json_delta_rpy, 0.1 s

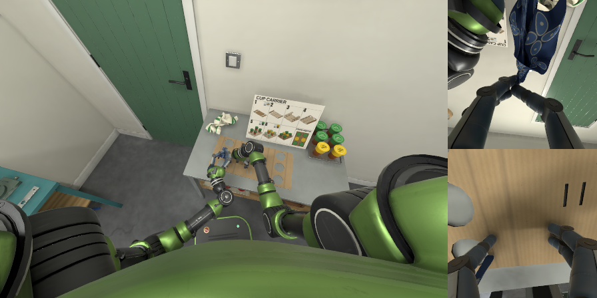R 489 -140 798, 0 -2 -100, -38 -92 2, 84, tips 0 -52 146, 12 49 146, -12 50 146. L 473 -36 1016, 92 -34 18, 35 93 -6, 0, tips 0 -9 139, 12 -13 152, -12 -24 144. Base. Head -6 60. Camera 97 -7 1684, 50 -5 -87, -10 -99 0

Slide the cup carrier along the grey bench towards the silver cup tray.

{"left": {"position": {"x": 0.4, "y": 0.3, "z": 1.9}}}
